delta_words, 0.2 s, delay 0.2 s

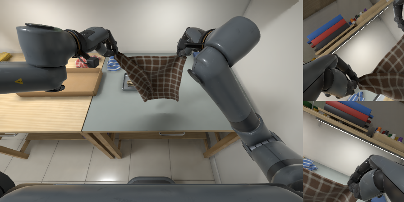R 107 278 410, -24 91 34, 9 -33 94, 0, tips 16 47 121, 24 53 123, 6 55 124, -14 43 57. L -143 279 408, 14 90 40, -31 43 -85, 0, tips 17 -52 120, 25 -59 126, 6 -40 118, -14 -43 57. Base. Head 0 54. Camera 629, 0 81 58, 100 0 0

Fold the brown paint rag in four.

R down 1t505527484i499486493m500485491r500500500 L right 0 tipaway 0t505476486i498524489m500504498r500500500 B500500500
